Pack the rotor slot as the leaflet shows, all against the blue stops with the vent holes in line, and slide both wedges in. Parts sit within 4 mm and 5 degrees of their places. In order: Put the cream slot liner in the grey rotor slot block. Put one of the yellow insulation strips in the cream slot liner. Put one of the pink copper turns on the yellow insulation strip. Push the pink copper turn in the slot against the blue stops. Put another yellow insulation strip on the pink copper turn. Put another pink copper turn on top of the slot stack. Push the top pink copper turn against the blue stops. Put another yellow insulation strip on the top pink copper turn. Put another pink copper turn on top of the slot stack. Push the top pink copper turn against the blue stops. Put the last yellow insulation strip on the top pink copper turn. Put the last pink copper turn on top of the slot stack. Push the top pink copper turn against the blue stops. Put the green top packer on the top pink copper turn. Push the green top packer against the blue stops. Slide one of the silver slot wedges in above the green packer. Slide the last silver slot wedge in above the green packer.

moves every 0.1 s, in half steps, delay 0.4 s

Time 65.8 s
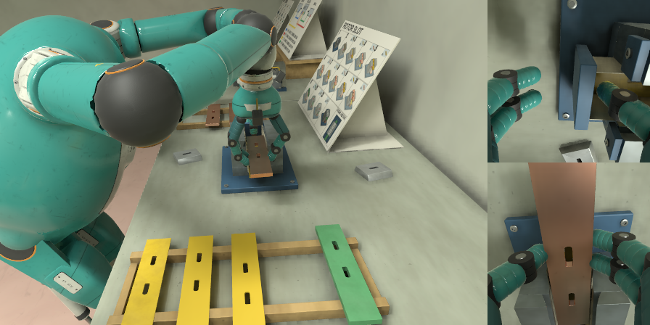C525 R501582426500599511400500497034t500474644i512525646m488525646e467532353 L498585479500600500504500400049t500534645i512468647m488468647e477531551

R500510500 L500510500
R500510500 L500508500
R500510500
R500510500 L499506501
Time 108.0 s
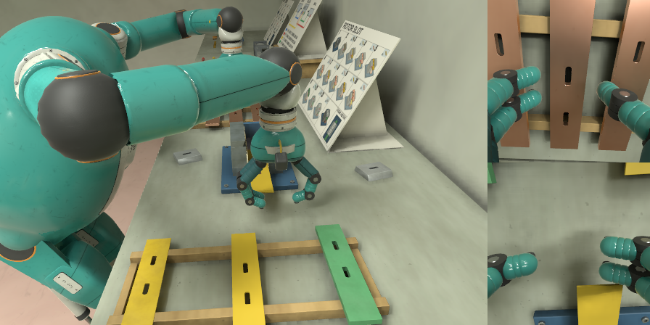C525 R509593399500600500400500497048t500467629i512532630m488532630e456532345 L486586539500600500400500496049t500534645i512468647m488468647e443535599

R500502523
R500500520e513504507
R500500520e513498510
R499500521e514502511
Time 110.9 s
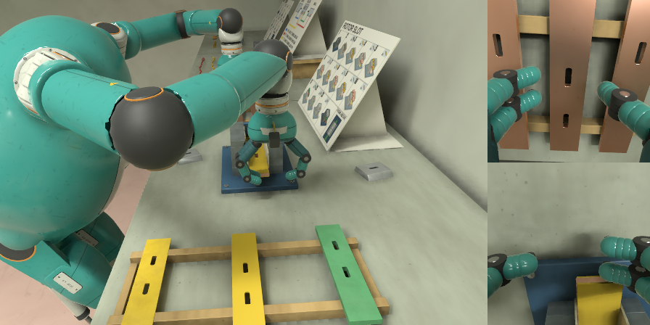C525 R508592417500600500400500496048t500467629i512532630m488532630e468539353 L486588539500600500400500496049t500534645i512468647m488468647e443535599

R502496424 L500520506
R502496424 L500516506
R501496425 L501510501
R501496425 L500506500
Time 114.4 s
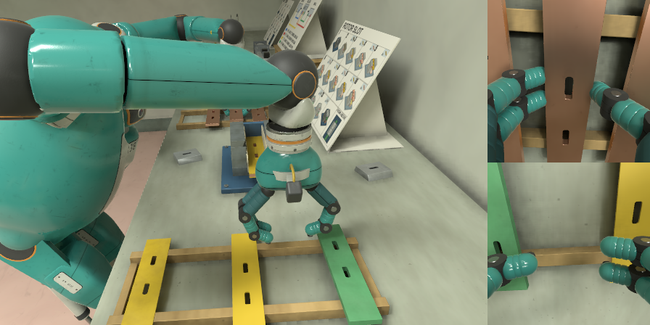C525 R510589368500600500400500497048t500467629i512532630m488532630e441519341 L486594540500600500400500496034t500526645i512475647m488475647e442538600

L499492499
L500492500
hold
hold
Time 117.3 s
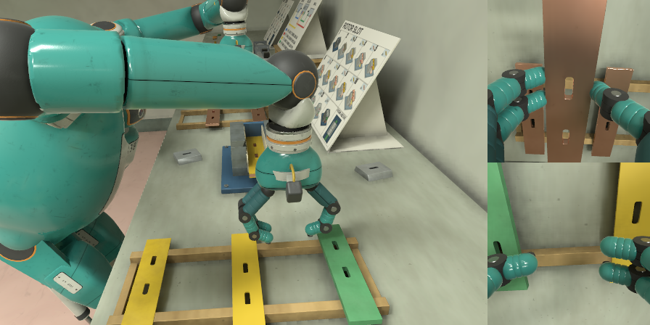C525 R510589368500600500400500497048t500467629i512532630m488532630e441519341 L490571513500600501400500496034t500526645i512475646m488475647e463529580

L505496446e524498450
L507498445e522496449
L510498445e520494449
L508498446
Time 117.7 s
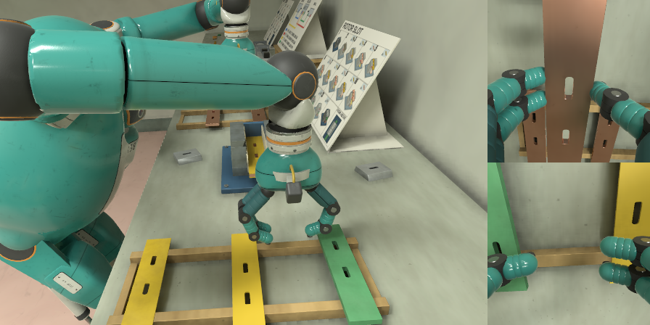C525 R510589368500600500400500497048t500467629i512532630m488532630e441519341 L491571500499600501400499496034t500526645i512475646m488475647e470525568

L507496445501500499500
L507498445
L507498448
L505498449
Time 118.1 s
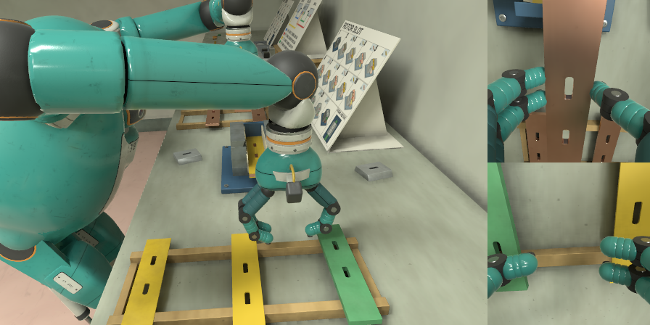C525 R510589368500600500400500497048t500467629i512532630m488532630e441519341 L492571489499600501400499496034t500526645i512475646m488475647e473525560

L505498446
L505498446
L507500448
L505500449
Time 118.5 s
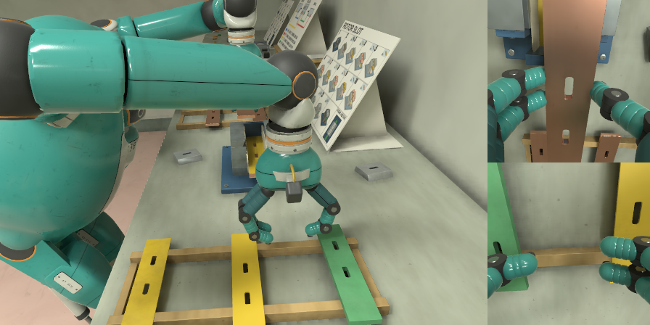C525 R510589368500600500400500497048t500467629i512532630m488532630e441519341 L494571478500600502400500496034t500526645i512475646m488475647e477524548

L505498446501500499500
L505496443
L505498443
L505498446
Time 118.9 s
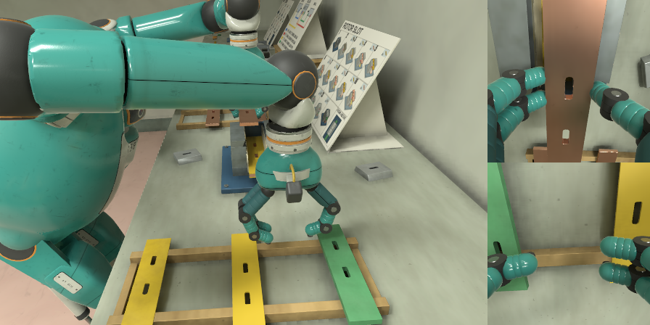C525 R510589368500600500400500497048t500467629i512532630m488532630e441519341 L496571466500600502400500496034t500526645i512475646m488475647e478524537

L505496446500500500500
L507498445
L507498445
L505498443501500499500
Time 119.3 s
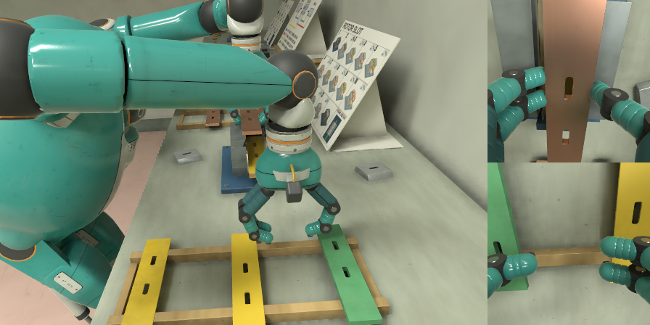C525 R510589368500600500400500497048t500467629i512532630m488532630e441519341 L497572453500600503400500496034t500526645i512475646m488475647e478524521

L505498443
L505498446
L505498452
L505498460
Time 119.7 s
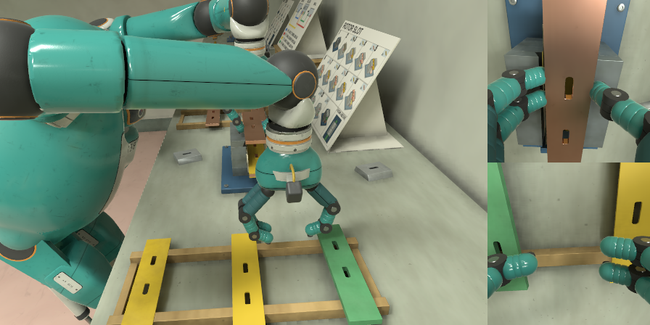C525 R510589368500600500400500497048t500467629i512532630m488532630e441519341 L498572442499600503400500496034t500526645i512475646m488475647e475523511

L503498472
L501498482
hold
hold
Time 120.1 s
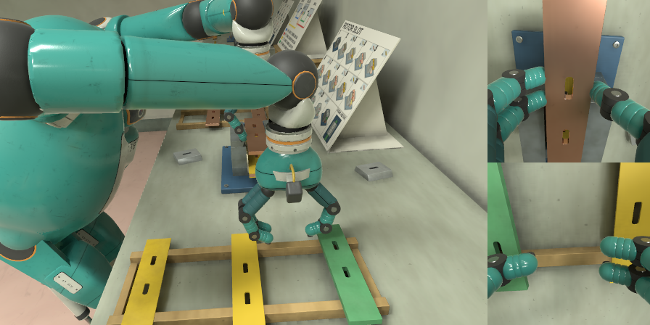C525 R510589368500600500400500497048t500467629i512532630m488532630e441519341 L500572431500600504400500496034t500526645i512475646m488475647e470523496

hold
L500498500
L500500500
L499504499501500501500
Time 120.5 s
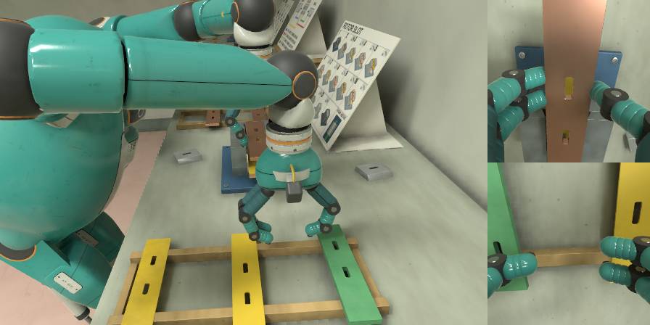C525 R510589368500600500400500497048t500467629i512532630m488532630e441519341 L500572426500600504400500496034t500526645i512475646m488475647e467523490

L499508499
L497512500
L499514501501502499500
L499514501
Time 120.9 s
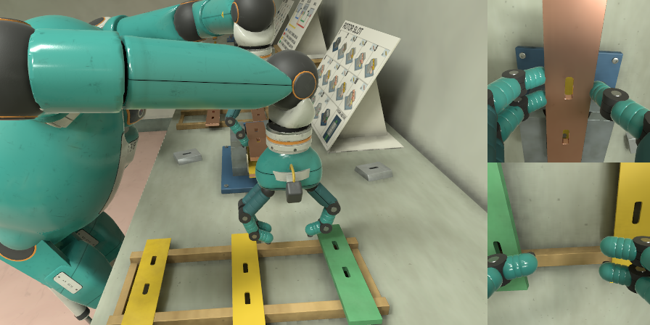C525 R510589368500600500400500497048t500467629i512532630m488532630e441519341 L500573426500600504400500496034t500526645i512475646m488475647e467523490

L499512501
L500510500
L500510500
L499510499m500523491
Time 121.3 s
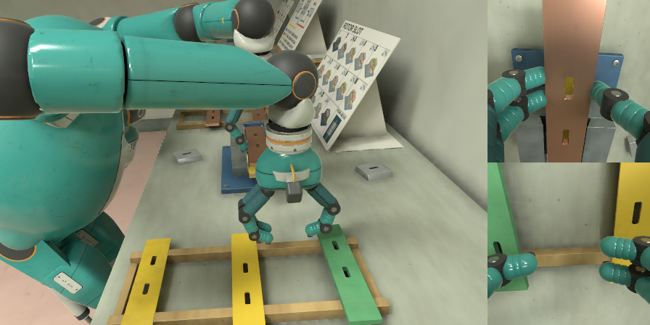C525 R510589368500600500400500497048t500467629i512532630m488532630e441519341 L500576426500600504400500496034t500526645i512475646m488475647e467525490

L500510500
L500510500
L499508501
L499508501
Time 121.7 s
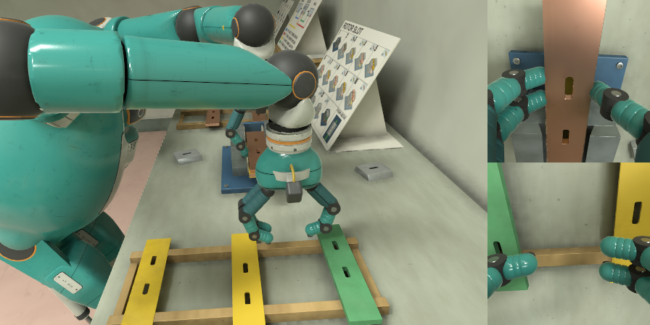C525 R510589368500600500400500497048t500467629i512532630m488532630e441519341 L500579426500600505400500497034t500526645i512475646m488475647e467526490

L501510501
L501510501
L500508500
L500510500
